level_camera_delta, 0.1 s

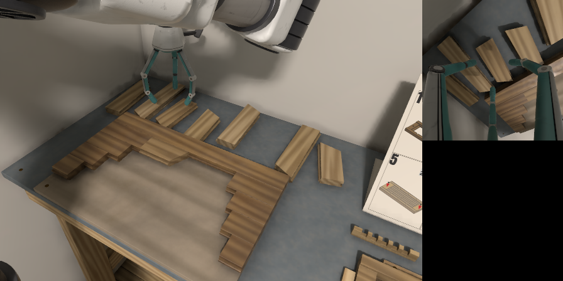R -96 492 769, 0 100 0, -8 0 -100, 88, tips 0 -50 199, 44 25 199, -44 25 200. Base. Camera 563, 2 65 76, 100 -3 0

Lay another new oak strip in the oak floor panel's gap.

R500512500500500500501t500500500i500500500m500500500 B500500500
